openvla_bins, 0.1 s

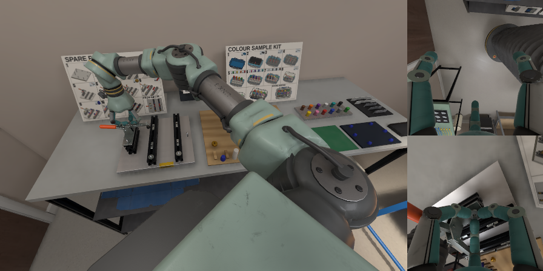R -310 -53 655, 0 66 75, 81 -44 39, 15, tips 0 -16 132, 13 6 132, -13 7 132. L -436 221 107, 0 66 75, 73 -51 45, 142, tips 0 82 147, 71 -41 147, -71 -41 147. Base. Head -43 49. Camera 550, 0 -66 -75

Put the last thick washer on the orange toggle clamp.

128 129 129 128 128 128 0 128 128 128 128 128 128 128 128 128 128 128 128 128 128 128 255 128 128 128 128 128 128 128 128 128 128 128 128 128 128
